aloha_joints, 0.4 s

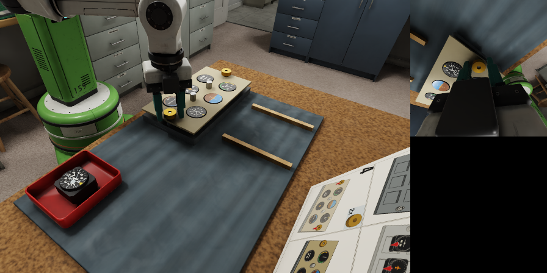R joints 86 65 -98 110 64 -91 70, 731 -278 62, 0 0 -100, -69 -72 0, 39. Torso joints 474. Camera 1037 -670 421, -35 66 -66, 87 50 4
[1.498, 1.136, -1.711, 1.919, 1.112, -1.595, 1.213, 0.41, 0.474]

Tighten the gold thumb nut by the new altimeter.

[1.498, 1.135, -1.710, 1.918, 1.111, -1.596, 1.221, 0.00, 0.474]
